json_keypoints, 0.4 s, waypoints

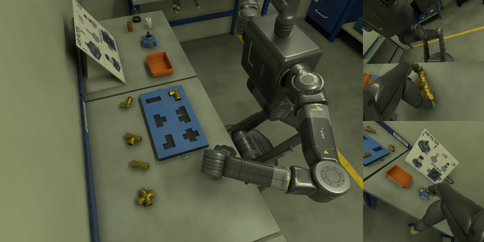R 254 -459 225, 0 0 -100, 100 0 0, 96, tips 15 -12 123, 21 106 124, 4 106 125, -13 107 122, -28 104 102. L 346 324 20, 0 0 -100, 75 66 0, 86, tips 15 2 124, 24 -99 125, 6 -100 125, -10 -40 62, -21 -39 56. Camera 610 658 835, -17 -58 -80, -96 28 -1
{"right": {"points": [254.4, -459.0, 344.9, 196.3, -459.0, 225.0, 312.3, -459.0, 224.9], "thumb": [15.0, -12.0, 123.1], "index": [21.1, 105.7, 124.2], "middle": [4.0, 106.2, 125.3], "ring": [-12.5, 106.7, 121.6], "little": [-28.1, 104.4, 102.2]}, "left": {"points": [345.7, 323.8, 140.4, 385.6, 358.6, 20.4, 305.8, 288.9, 20.4], "thumb": [15.2, 1.5, 124.2], "index": [23.7, -99.2, 125.1], "middle": [6.5, -99.6, 125.2], "ring": [-9.9, -40.2, 61.9], "little": [-20.7, -39.5, 55.8]}}

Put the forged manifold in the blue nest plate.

{"right": {"points": [254.4, -459.3, 344.9, 196.1, -459.3, 225.0, 312.1, -459.3, 224.7]}, "left": {"points": [345.3, 323.5, 144.0, 379.7, 353.5, 24.0, 311.0, 293.5, 24.0], "thumb": [16.7, -34.5, 122.0], "index": [22.7, -79.5, 127.1], "middle": [6.0, -83.2, 125.1], "ring": [-9.9, -40.6, 57.6], "little": [-20.7, -39.7, 53.4]}}
